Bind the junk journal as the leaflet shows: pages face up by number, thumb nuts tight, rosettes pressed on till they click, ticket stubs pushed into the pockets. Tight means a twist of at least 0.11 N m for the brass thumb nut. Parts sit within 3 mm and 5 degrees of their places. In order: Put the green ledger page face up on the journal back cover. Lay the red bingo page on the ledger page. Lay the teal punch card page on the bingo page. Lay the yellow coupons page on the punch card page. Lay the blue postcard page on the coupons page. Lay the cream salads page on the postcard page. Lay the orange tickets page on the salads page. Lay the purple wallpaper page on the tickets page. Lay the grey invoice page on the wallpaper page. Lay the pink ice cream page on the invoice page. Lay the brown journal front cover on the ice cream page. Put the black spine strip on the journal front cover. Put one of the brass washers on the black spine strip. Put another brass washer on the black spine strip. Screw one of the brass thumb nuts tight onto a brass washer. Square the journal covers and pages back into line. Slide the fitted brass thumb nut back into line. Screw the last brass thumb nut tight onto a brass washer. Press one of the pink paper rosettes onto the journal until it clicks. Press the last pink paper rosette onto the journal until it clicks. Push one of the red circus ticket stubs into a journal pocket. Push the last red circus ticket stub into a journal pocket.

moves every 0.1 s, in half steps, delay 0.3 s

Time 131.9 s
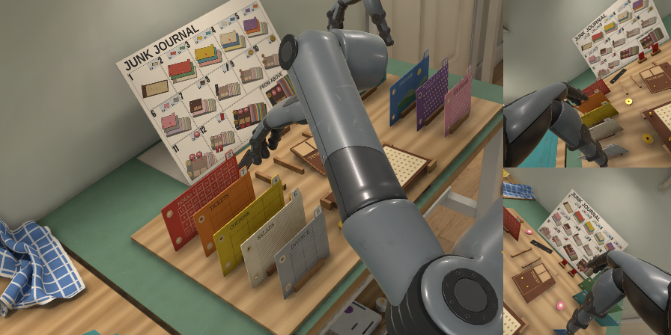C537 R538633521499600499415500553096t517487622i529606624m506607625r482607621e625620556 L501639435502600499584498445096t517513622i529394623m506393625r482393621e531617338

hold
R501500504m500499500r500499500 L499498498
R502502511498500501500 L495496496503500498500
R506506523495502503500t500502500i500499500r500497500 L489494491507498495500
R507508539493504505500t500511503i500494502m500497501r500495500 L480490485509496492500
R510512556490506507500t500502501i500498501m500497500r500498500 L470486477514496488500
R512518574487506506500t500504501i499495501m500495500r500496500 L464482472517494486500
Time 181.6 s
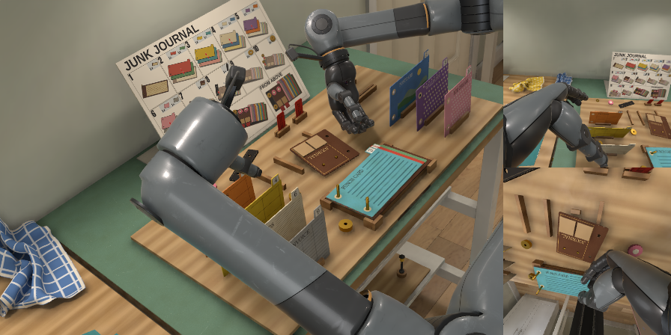C537 R532669501529520406499598520014t517531623i525562625m506562624r486562620e607638547 L470624412536579550589487456096t517513622i529394623m506393625r482393621e534636337

R480456478520496525500t500498500i500502500m500502500r500502500
R469470465520496525500
R463482457521498527500t500499500i500502500m500502500r500502500
R460490452524498527500t500499500i500501500
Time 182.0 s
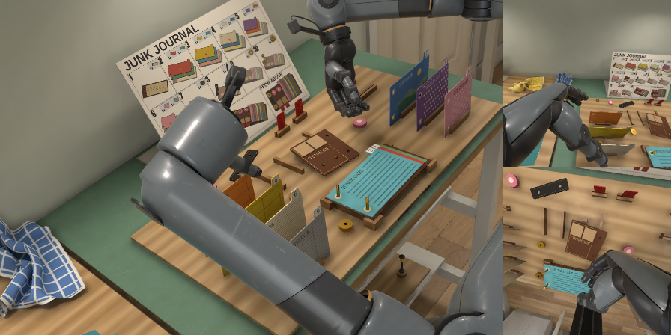C537 R530658499526536410484593532020t517528623i525565625m506565624r486565620e607631549 L470624412536579550589487456096t517513622i529394623m506393625r482393621e534636337

R459492451524496527500i500501500
R459494448522496529500t500499500
R459494448522498529500t500498500i500501500m500501500r500501500
R459496448522498529500
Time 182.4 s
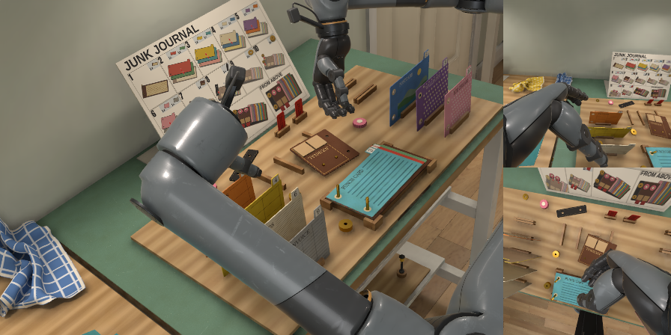C537 R521655490519555419465581546023t517527623i525567625m506567624r486567621e601627547 L470624412536579550589487456096t517513622i529394623m506393625r482393621e534636337

R458496449522498529500i500501500m500501500
R461496449522498529500i500501500
R461496449523498530500t500499500i500501500m500501500r500501500
R459496448525498529500i500501500
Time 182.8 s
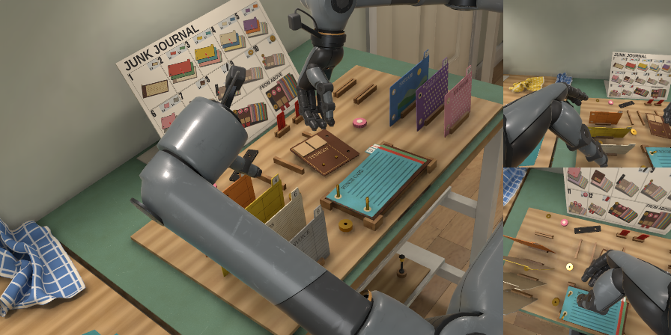C537 R510654478507572431446561559026t517525623i525568625m506568624r486568621e594623543 L470624412536579550589487456096t517513622i529394623m506393625r482393621e534636337

R459496448524498527500t500499500i500501500m500501500r500501500
R461496447522496529500t500499500i500501500
R462498448522496529500t500499500i500501500m500501500r500501500
R462498451522498529500
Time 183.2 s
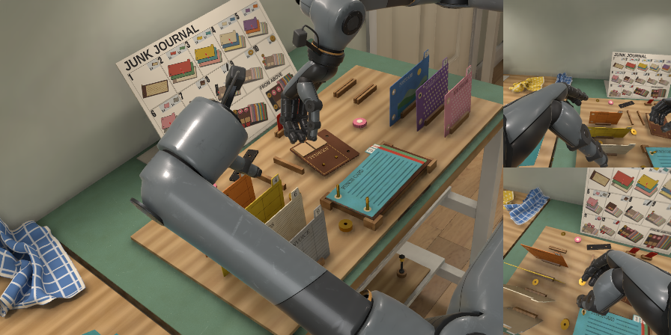C537 R502654469493582443436540565027t517525623i526569625m506569624r485569621e586618536 L470624412536579550589487456096t517513622i529394623m506393625r482393621e534636337

R464502454521498527500
R471510462517498522500
R477520470513500515500t500501500r500499500
R484528480508500512500i500499500m500499500
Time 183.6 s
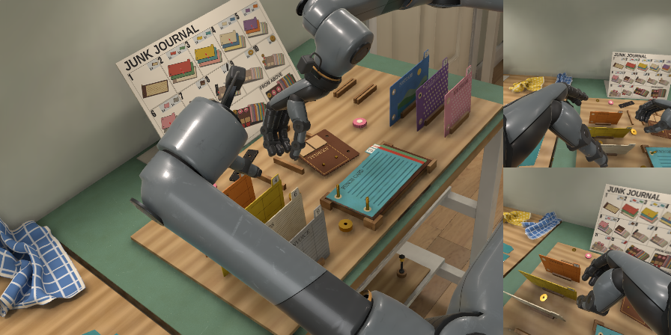C537 R492653458477587457428514568029t517524623i526570625m506570624r485570621e579613528 L470624412536579550589487456096t517513622i529394623m506393625r482393621e534636337

R488532486i500498500
R490534490502500503500t501505499r500499500
R490536490501500502500t500502500m500499500r500499500
R490534490t500504499i500498499r500498500
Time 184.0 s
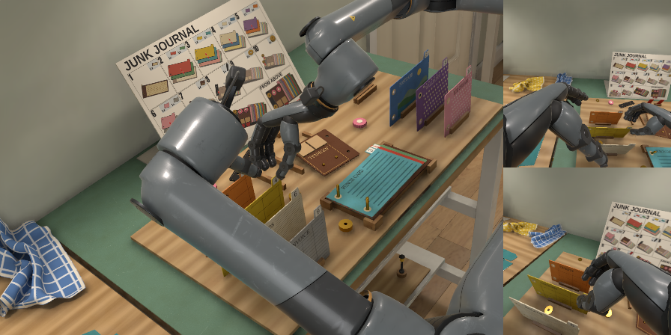C537 R487658452468588464427501568028t517525623i526569625m506569624r485569621e575614523 L470624412536579550589487456096t517513622i529394623m506393625r482393621e534636337

R492530488t501510498i500494499m500497500
R492524491t500499500i500499500m500500501
R493518493t501506499i500496500m500498500
R497512495t499494502i500502501m500499500
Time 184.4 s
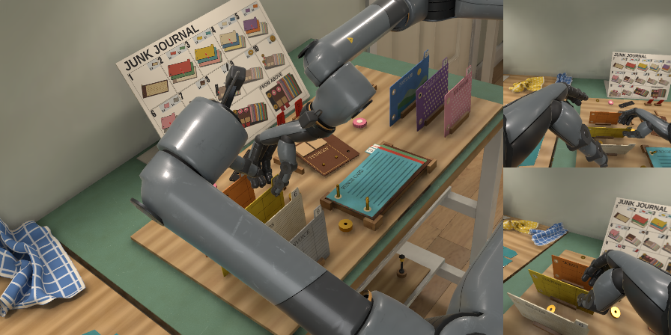C537 R485666450467588465427500568020t517530622i525566624m506568624r486567621e574617520 L470624412536579550589487456096t517513622i529394623m506393625r482393621e534636337

R498508497m500499500
hold
Rt500498500
Rt500504500i500497500m500497500r500498500
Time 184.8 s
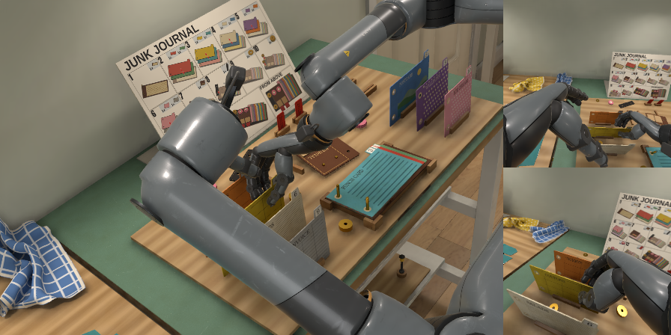C537 R484669449467588465427500568019t517530623i525565624m506566624r486567621e573619518 L470624412536579550589487456096t517513622i529394623m506393625r482393621e534636337

Rt500506500i499495500m500495500r500496500
Ri499494500m500495500
Rt500505500i499494500m500495500r500496500
Rt500505500i499494500m500495500r500496500
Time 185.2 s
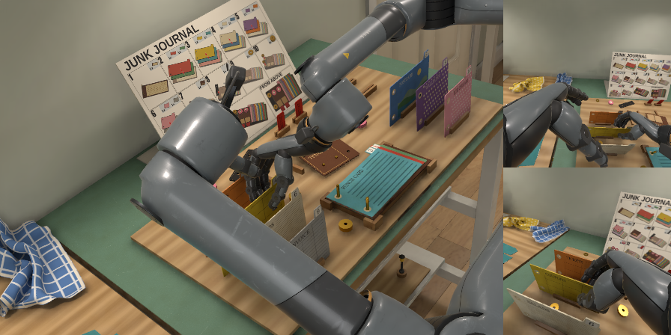C537 R483670448467588465427500568017t517530624i525564625m506564625r486565621e573619518 L470624412536579550589487456096t517513622i529394623m506393625r482393621e534636337

Rt500505500i499494500m500495500r500496500
Rt500505500i499494500m500494500r500496500
Rt500505500i500495500m500494500r500496500
Rm500497500r500495500
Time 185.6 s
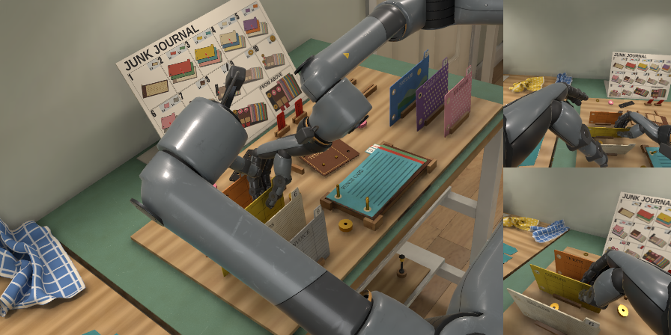C537 R483670448467588465427500568005t517536624i524556625m506558625r486560621e573619518 L470624412536579550589487456096t517513622i529394623m506393625r482393621e534636337

Rt502515494i499491496m500497498r501491500
Rt504529485i499483491m500493495r501492500
Rt506538477i498477487m500490493
Rt506536479r501493497
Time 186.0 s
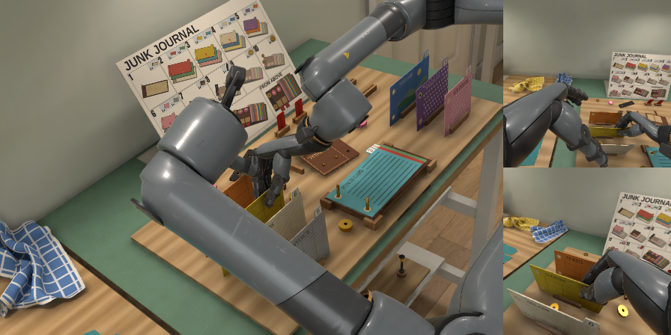C537 R483670449467588465427500568000t517540624i524553625m506554625r487553621e573619518 L470624412536579550589487456096t517513622i529394623m506393625r482393621e534636337

Rt507536479i498476488m500490495r501491496
R502496499
R502494499r501492496
R502486499
R502478499
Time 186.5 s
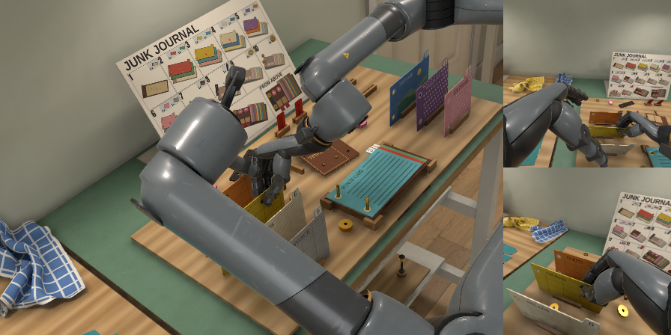C537 R483670449467588465427500568000t516541623i524553625m506553624r487553622e573618518 L470624412536579550589487456096t517513622i529394623m506393625r482393621e534636337

R502466499
R501454502
R501442502
R501438502
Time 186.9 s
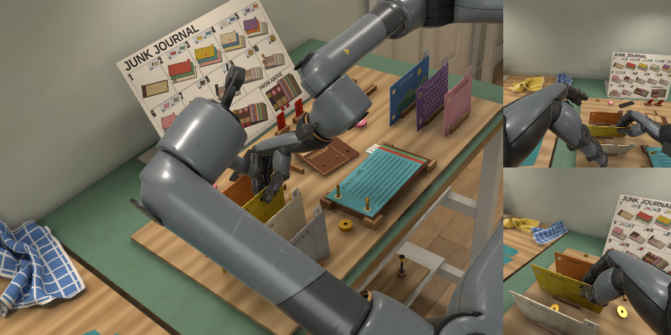C537 R483666448467588465427499568000t516541623i524552625m506553624r487552622e573616518 L470624412536579550589487456096t517513622i529394623m506393625r482393621e534636337

R501434502499500498500
R503434505498500497500
R510440515495500493500
R519450524490502490500
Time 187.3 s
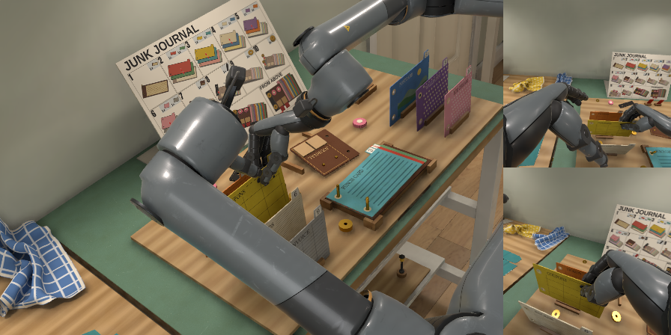C537 R484654448467588465427500568000t516541623i524553625m506552624r487551621e573610518 L470624412536579550589487456096t517513622i529394623m506393625r482393621e534636337

R527462532487502485500
R534472542484502480500
R540482548481502476500e525516541
R541488549480502475500
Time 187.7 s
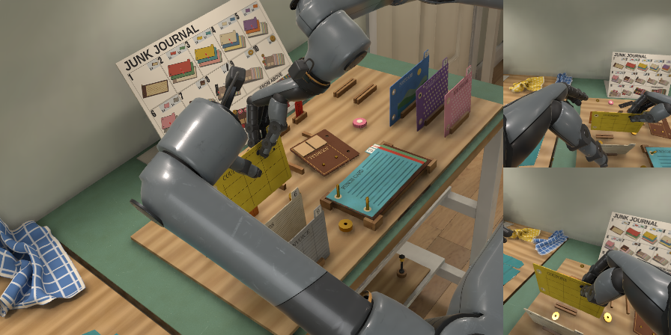C537 R487642452472587460427508568000t516541623i524553625m506552624r487551621e576607523 L470624412536579550589487456096t517513622i529394623m506393625r482393621e534636337

R542494547480502475500
R541498542479504473500
R538504537479504473500i498475487m500492496
R535510534478502471500
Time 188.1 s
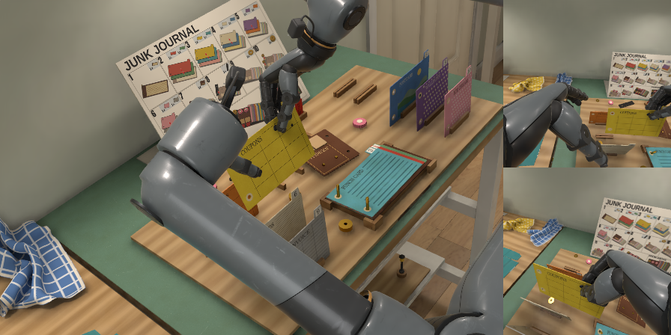C537 R497638463488584447433532567000t516541623i524553625m506552624r487551621e582610531 L470624412536579550589487456096t517513622i529394623m506393625r482393621e534636337

R533514531478502471500
R534516528478502471500
R536518528478504471500
R536520528478504471500
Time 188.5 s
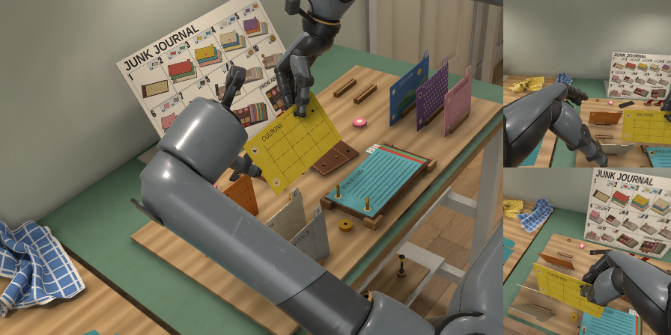C537 R505639469501577436442553562000t516541623i524553625m506552624r487551621e587615537 L470624412536579550589487456096t517513622i529394623m506393625r482393621e534636337

R535520527478502471500
R535520527478502471500
R535518527478504471500
R535518527477504474500
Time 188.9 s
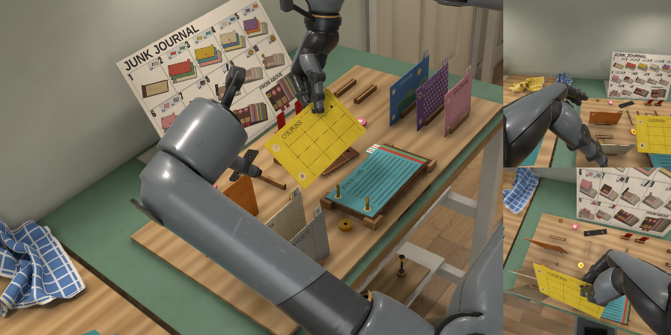C537 R513643474514563424457573553000t516541623i524553625m506552624r487551621e591621540 L470624412536579550589487456096t517513622i529394623m506393625r482393621e534636337

R537518526477502474500
R538520527478502471500
R536520528478502471500
R534522525479502473500
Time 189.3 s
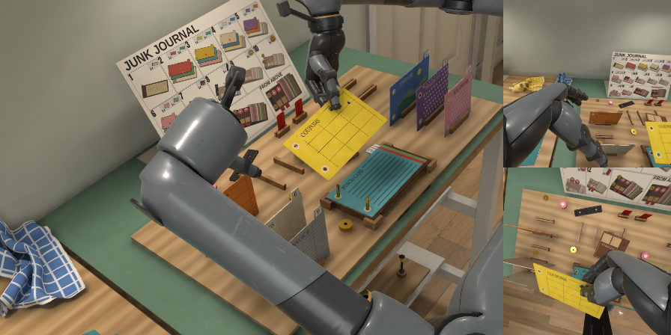C537 R522646480524543413477589538000t516541623i524553625m506552624r487551621e596628543 L470624412536579550589487456096t517513622i529394623m506393625r482393621e534636337

R532526519483502478500t507535480i498475486r501493496
R529532514485502481500
R523538509488502486500
R518544502493500490500
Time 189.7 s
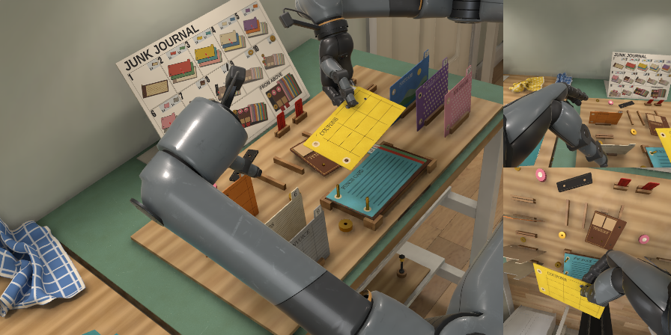C537 R529650485528526408494596526000t516541623i524553625m506552624r487551621e601635545 L470624412536579550589487456096t517513622i529394623m506393625r482393621e534636337

R514548495
R510550493
R508546494m500493497r500494497
R505536497
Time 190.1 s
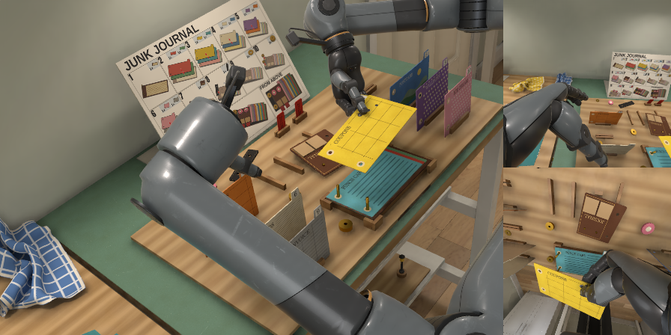C537 R534658486529517406503598518000t517541623i524553625m506552624r487550620e605641545 L470624412536579550589487456096t517513622i529394623m506393625r482393621e534636337

R502526496
R501518497
R502512499
hold
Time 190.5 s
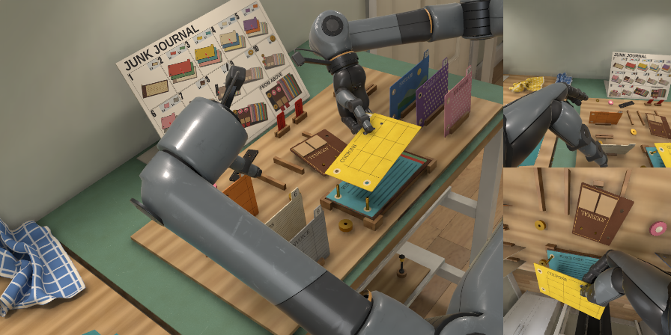C537 R535667485530517406503598518000t517541623i524553625m506552624r487550620e607644545 L470624412536579550589487456096t517513622i529394623m506393625r482393621e534636337

R501502502
hold
R500500500
hold
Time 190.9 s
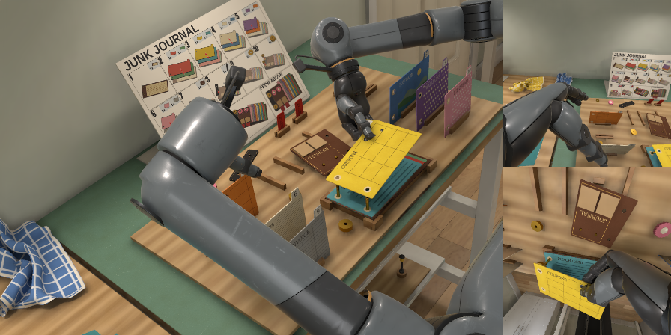C537 R536670485530517406503598519000t517541623i524553625m506552624r487550620e607644545 L470624412536579550589487456096t517513622i529394623m506393625r482393621e534636337

hold
R500500500
R502502499
R501506497501500502500
R499508498
R500508500504500502500
R500510500
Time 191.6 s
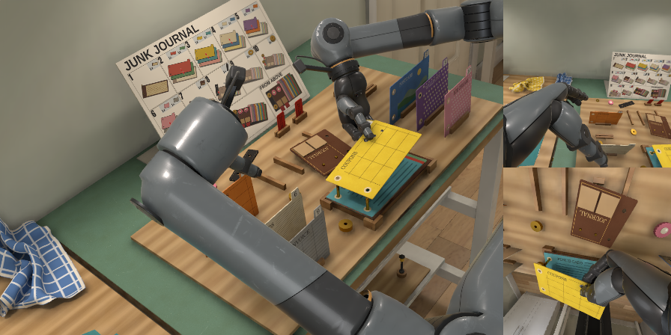C537 R536670484530517406503598519000t517541623i524553625m506552624r487550620e607645545 L470624412536579550589487456096t517513622i529394623m506393625r482393621e534636337

hold
R500504500
hold
hold
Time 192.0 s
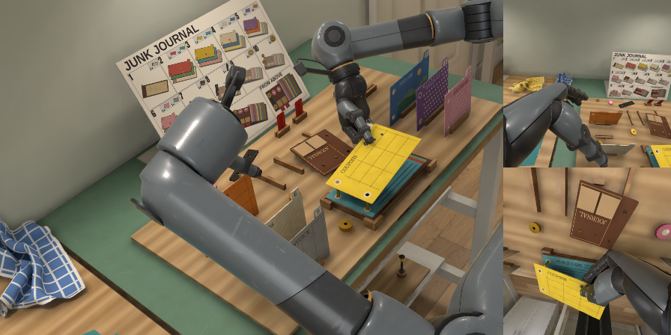C537 R536672484529519406502598521000t517541623i524553625m506552624r487550620e607645545 L470624412536579550589487456096t517513622i529394623m506393625r482393621e534636337

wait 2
R500500500501500502500
hold
R500502500
R501504502
R501506502
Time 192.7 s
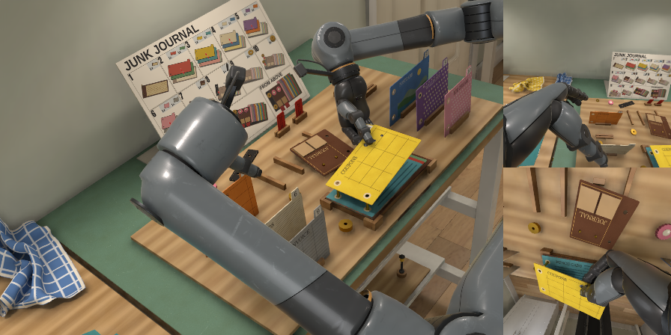C537 R535673484529520406501598521000t517541623i524553625m506552624r487550620e607645545 L470624412536579550589487456096t517513622i529394623m506393625r482393621e534636337

R500508500
R500508500
R500508500
R500508500
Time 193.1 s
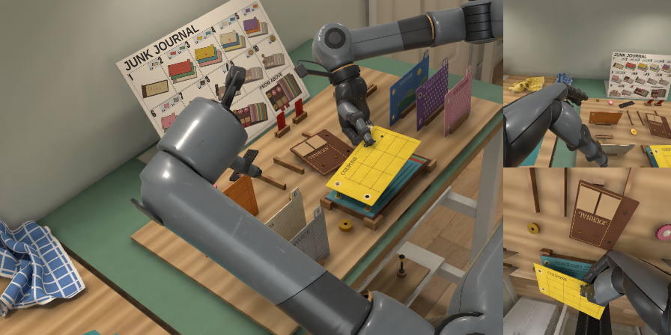C537 R536673485529520406501598521000t517541623i524553625m506552624r487550620e607645545 L470624412536579550589487456096t517513622i529394623m506393625r482393621e534636337

R500508500
R500508500
R500506500t507534481i498474486m500494497
hold
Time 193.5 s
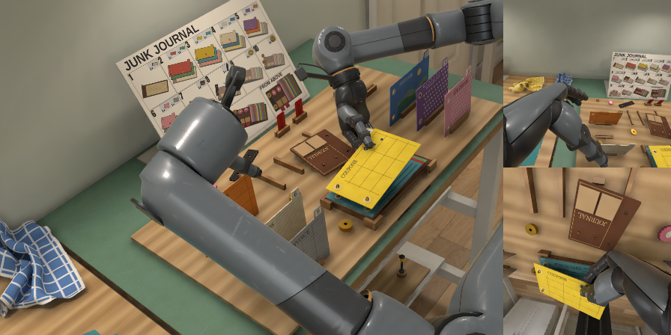C537 R535675485529520406501598521000t517541623i524553625m506552624r487550620e607646545 L470624412536579550589487456096t517513622i529394623m506393625r482393621e534636337

hold
R502500499
hold
R500500500
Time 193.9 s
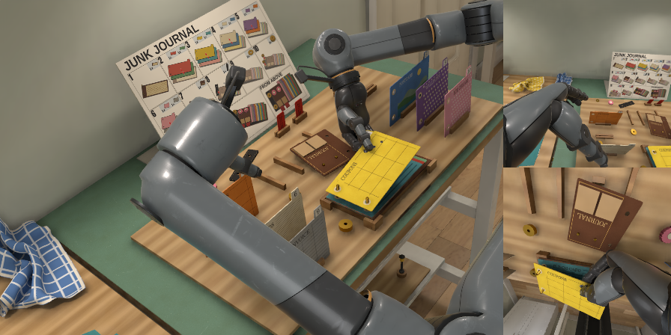C537 R535676485529520406501598521000t517541623i524553625m506552624r487550620e607646544 L470624412536579550589487456096t517513622i529394623m506393625r482393621e534636337

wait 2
Rt505527487i498480490m500496498r500495497
Rt501510496i499493497m500498499r500498499
Rt500499500i500501500m500501500r500501500
Rt500499500i500501500m500501500r500501500
Rt500499500i500501500m500502500r500502500
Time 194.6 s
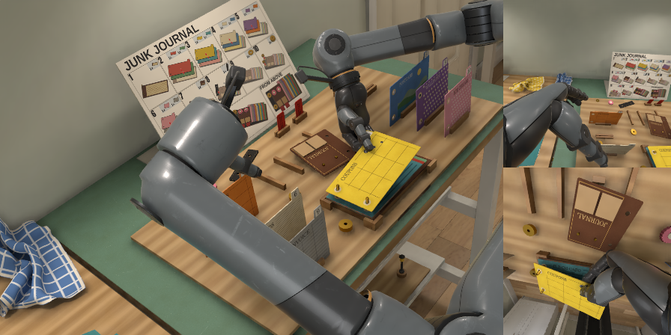C537 R535676484529520406501598521000t517541623i524553625m506552624r487550620e607646544 L470624412536579550589487456096t517513622i529394623m506393625r482393621e534636337

Rt500499500i500502500m500503500r500503500
Rt500498500i500502500m500503500r500503500
Ri500502499
Rt500498500i500502500m500502500r500502500
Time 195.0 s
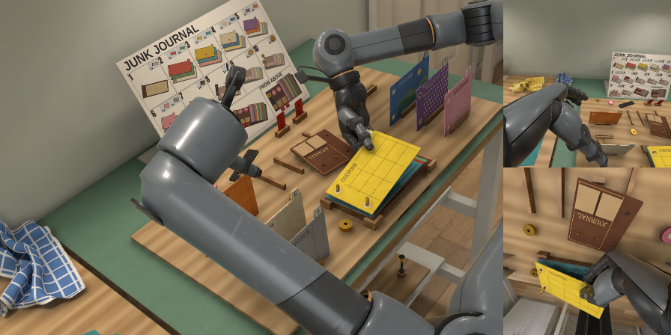C537 R535676484529520406501598521000t517538623i524556625m506554624r487552620e607646544 L470624412536579550589487456096t517513622i529394623m506393625r482393621e534636337

R501500502t500497500i500503500m500503500r500505500
R499500506t500497500i500503500r500505500
R498496511t500497500m500503500r500505501
R494494516
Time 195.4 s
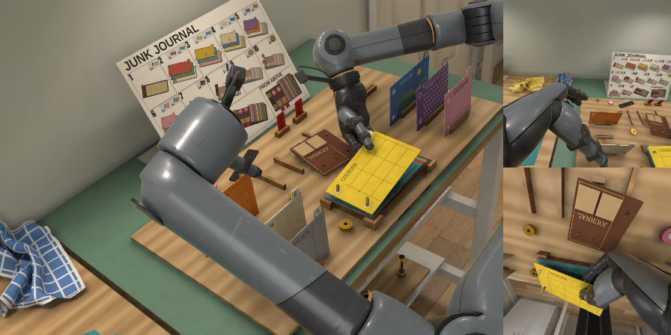C537 R535676484529520406501598521005t517536623i524558625m506557624r487555620e608646544 L470624412536579550589487456096t517513622i529394623m506393625r482393621e534636337

R491494523
R491494526
R492494527
R491492526
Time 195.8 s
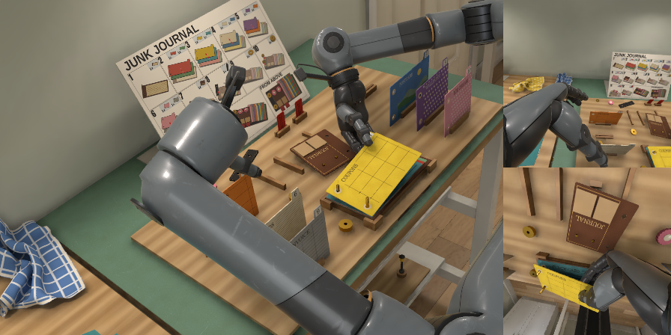C537 R535676487529520406501598521011t517533623i525561625m506561624r486561621e607645545 L470624412536579550589487456096t517513622i529394623m506393625r482393621e534636337

R492492527
R494494526
R493494525
R493494522
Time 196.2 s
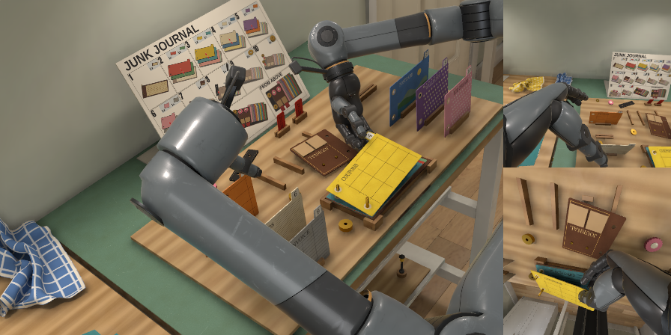C537 R533674493529520406501598521011t517533623i525561625m506561624r486561621e606643545 L470624412536579550589487456096t517513622i529394623m506393625r482393621e534636337

R496496515
R497498509
hold
hold
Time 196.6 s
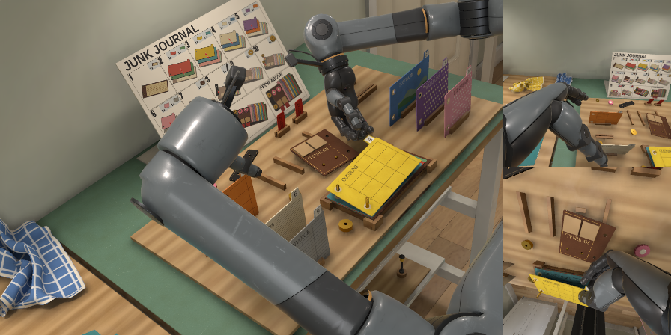C537 R531673498529520406501598521011t517533623i525561625m506561624r486561621e605642545 L470624412536579550589487456096t517513622i529394623m506393625r482393621e534636337

hold
R500494500501500502500
R500486500502500503500t500498501i500502500m500502501r500502500
R498472501507498507500
R498460501510498510500t500497500i500503500m500503500r500503500
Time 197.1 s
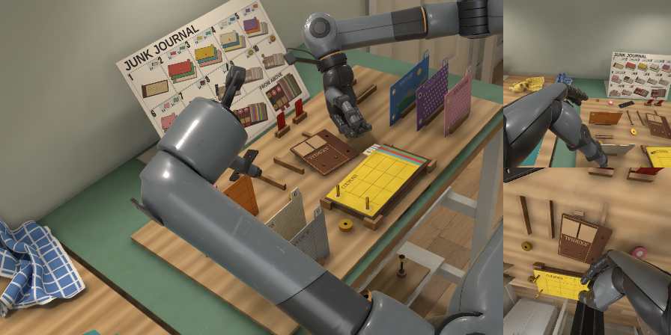C537 R531673499529520406501598521011t517533623i525561625m506561624r486561621e605642545 L470624412536579550589487456096t517513622i529394623m506393625r482393621e534636337

R501448504511498516500
R506442508515498519500
R514444517517498522500t500498500i500502500m500502500r500502500
R523456526519496524500t500497500i500503500m500503500r500503500
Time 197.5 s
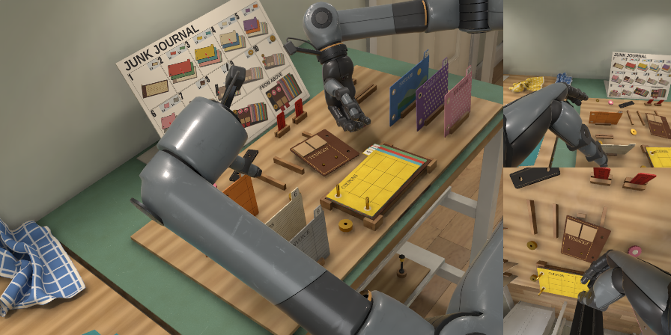C537 R530666499529527408495596526016t517531624i525563625m506563625r486563621e606637547 L470624412536579550589487456096t517513622i529394623m506393625r482393621e534636337

R533470538520496525500i500502500m500502500
R542482544520496525500i500502500m500502500
R550490548521496527500
R551492550521496527500t500499500r500501500
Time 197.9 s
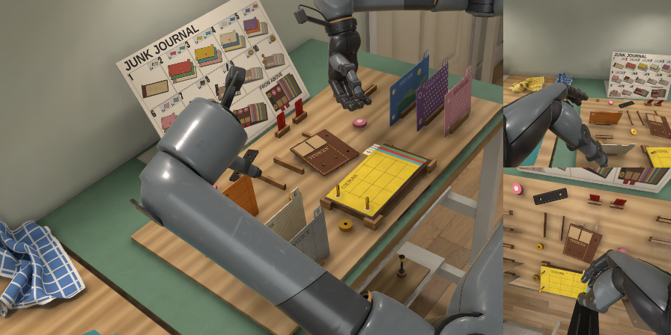C537 R534656504525544413478589539021t517528623i525566625m506566624r486566621e615631553 L470624412536579550589487456096t517513622i529394623m506393625r482393621e534636337

R551494550521496527500
R551496550522496529500t500498500i500501500m500501500
R552494551522496529500
R554494550521496527500i500501500m500501500r500501500
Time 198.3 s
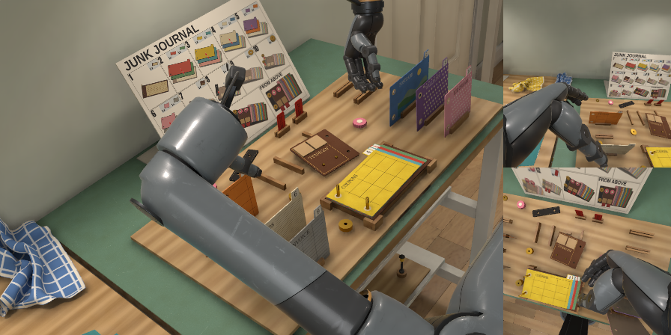C537 R544654515516561422460576551024t516527623i525567625m506567624r486567621e634626557 L470624412536579550589487456096t517513622i529394623m506393625r482393621e534636337

R554496550521496527500i500501500
R553496549521498527500t500499500i500501500m500501500r500502500
R543496538517498522500
R533498526513496515500
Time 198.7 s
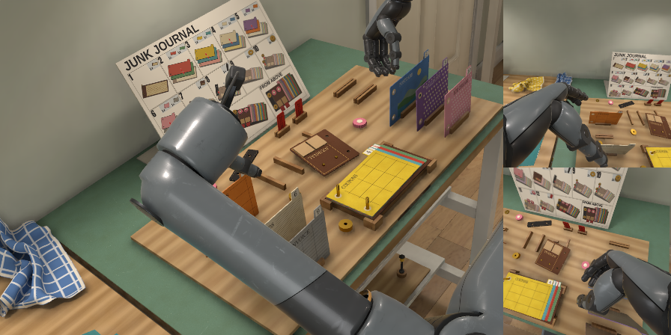C537 R555654526503575434444556561026t516525623i525568625m506568624r486568621e658616555 L470624412536579550589487456096t517513622i529394623m506393625r482393621e534636337

R525500519511496512500e533364431
R525500522512498514500t500499500i500501500m500501500
R533496538515500519500e526394414
R547494550520500525500i500501500m500501500
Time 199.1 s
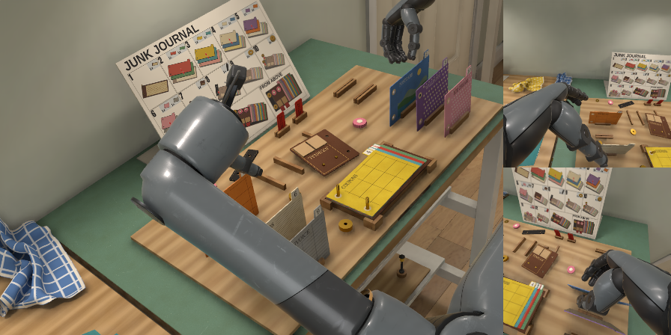C537 R564654535492583445434537565028t516525623i525569625m506569624r485570621e672592543 L471624412536579550589487456096t517513622i529394623m506393625r482393621e534636337

R553498553519498528500
R550504548518498526500e564520459
R539512536515498519500e559544479
R529520524512498514500i500499500m500499500
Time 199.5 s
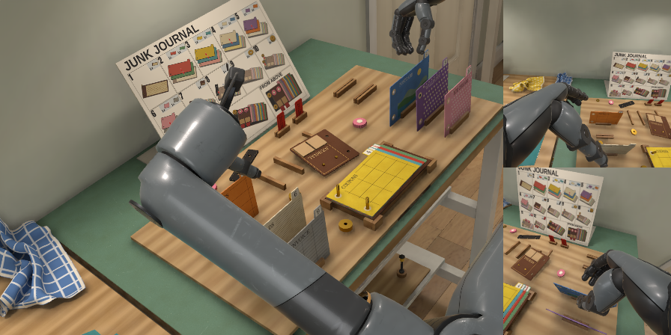C537 R571653543480587455429519568029t516524623i526570625m506570624r485570621e681577526 L470624412536579550589487456096t517513622i529394623m506393625r482393621e534636337

R516530513507498510500
R507536503503498505500t501501500i500498500r500499500
R499538496t501503500i500498500e502526518
R493536493t501500500r500498500
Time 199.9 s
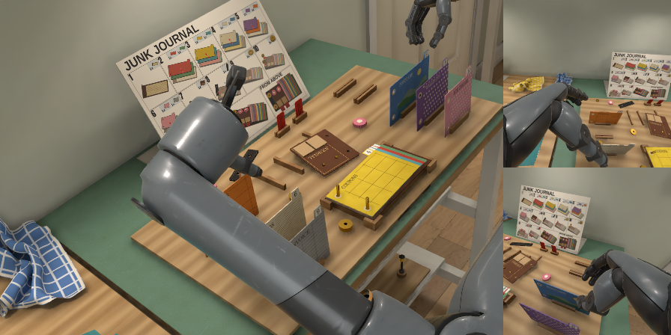C537 R578656551468588464427502568029t516524623i526569625m506570624r485570621e691587523 L470624412536579550589487456096t517513622i529394623m506393625r482393621e534636337

R490532492t500502500i500498500m500499500e491510518
R490530490t500508499i500495499m500497500r500498500
R490524490t500502500i500499500m500498500
R493522490t500499500i500501500
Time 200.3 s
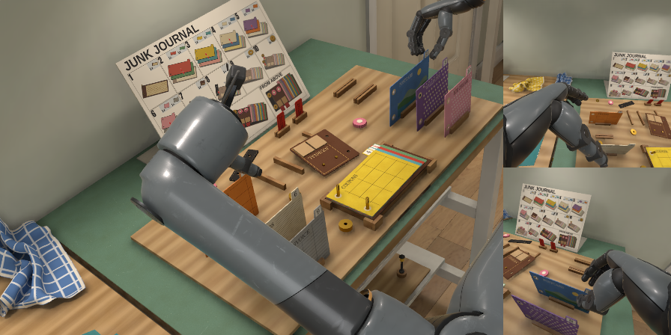C537 R577664550467587464426500568026t517525623i525567625m506569624r486568621e690591527 L471624412536579550589487456096t517513622i529394623m506393625r482393621e534636337

R495516493
R498508497t500498500
hold
R500502500
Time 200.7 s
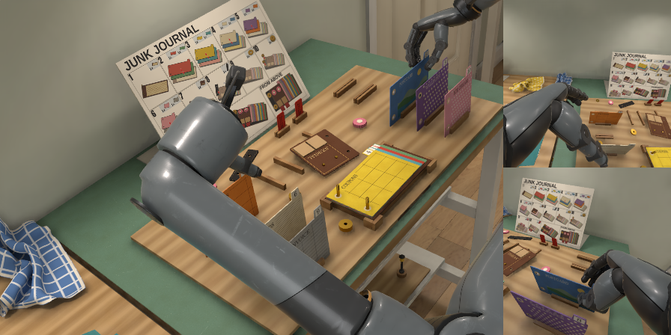C537 R575669547468588464426500568022t517528623i525566625m506567624r486567621e688592530 L470624412536579550589487456096t517513622i529394623m506393625r482393621e534636337

Rt500503500i500496500m500496500r500495500
Rt500504500i500495500m500495500r501494500
Ri500495500m500495500r501494500
Rt500503500i499495500m500495500r501494499
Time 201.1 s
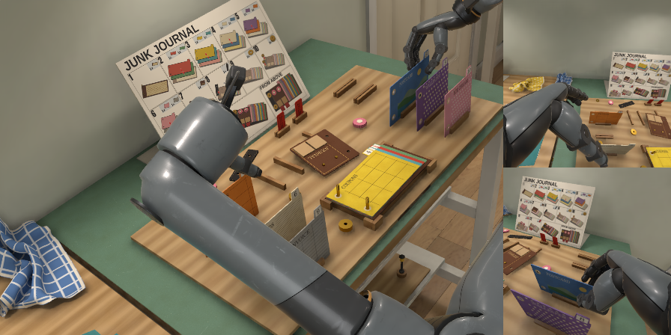C537 R575670547467588464426500568023t517527623i525567625m506567624r486567621e688592530 L470624412536579550589487456096t517513622i529394623m506393625r482393621e534636337

Rt500503500i500495500m500495500r501494500
Ri499494500m500495500r501494500
Rt500503501i499494500m500495500r500495500
Rt500503501i499494500m500495500r500495500
